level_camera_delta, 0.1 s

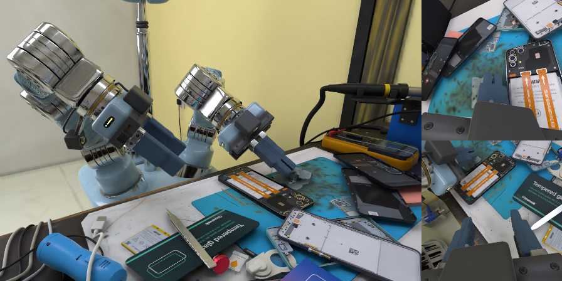R -53 190 437, 76 65 4, 5 0 -100, 56. L 136 228 483, 71 52 -48, -71 56 -44, 2. Camera 1031, 1 35 94, 100 -2 0

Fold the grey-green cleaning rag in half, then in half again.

R500500500 L497501499500501499511
